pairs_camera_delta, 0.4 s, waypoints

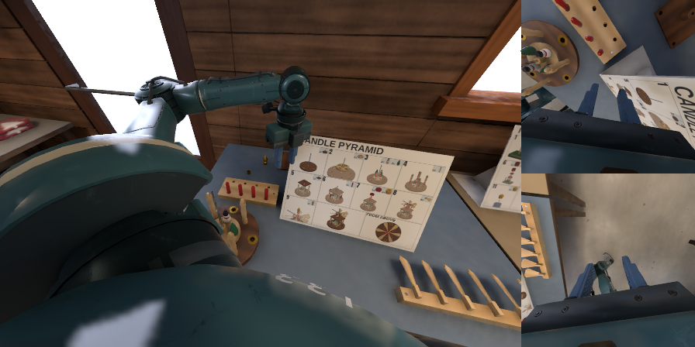R 536 360 11, -1 73 68, 12 68 -72, 50. L 71 -36 510, 0 73 68, 90 -30 32, 35. Base. Head 49 43. Camera 548, 0 -73 -69

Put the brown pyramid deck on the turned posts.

R: position x=+0 y=+0 z=+0 | L: position x=-54 y=-32 z=+85 rotation rx=-4.7 ry=-14.6 rz=-19.3 grip=+9 | base forward=+0 left=+0 turn_left=+0.0
